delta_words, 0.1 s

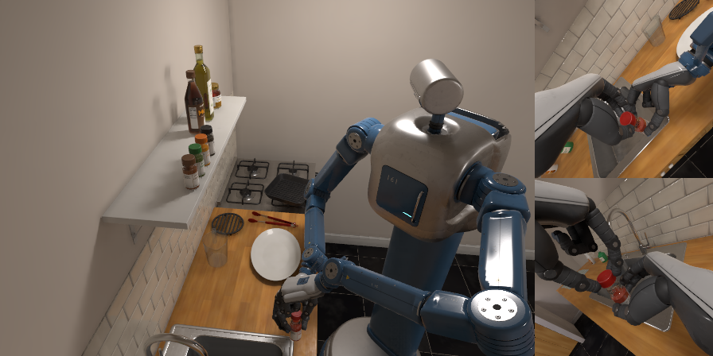R 95 1177 788, 12 43 -90, -99 0 -14, 36, tips 23 37 176, 34 93 178, 10 95 178, -14 61 80, -31 59 72. L 96 1097 788, -6 99 -12, 93 1 -37, 29, tips 21 -39 177, 34 -89 178, 9 -90 178, -14 -61 79, -31 -59 72. Camera 1353, 0 56 83, 100 0 0

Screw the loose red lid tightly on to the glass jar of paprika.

R right 0 close 15t504530491i498485496m499485495r500500500l501500500 L right 2 down 10 away 3 tipnear 4 cw 1 tipleft 2 close 15t502468490i497517494m500514494r500500500l501500500
